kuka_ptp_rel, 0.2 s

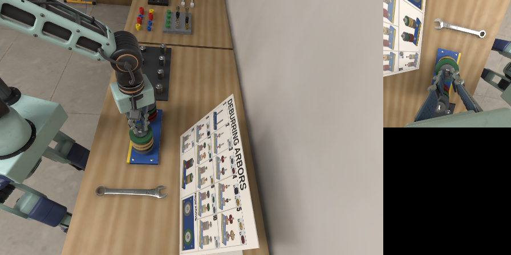R joints 20 13 44 118 -11 53 79, 399 134 168, 0 0 -100, -75 -66 0, 18. Torso joints 331. Base. Camera 600 -221 758, -6 56 -83, 97 23 9

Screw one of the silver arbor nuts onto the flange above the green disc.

PTP_REL {A1 -4.28, A2 -0.77, A3 -4.75, A4 0.00, A5 1.27, A6 -0.14, A7 22.86}
GRIP(9.2)
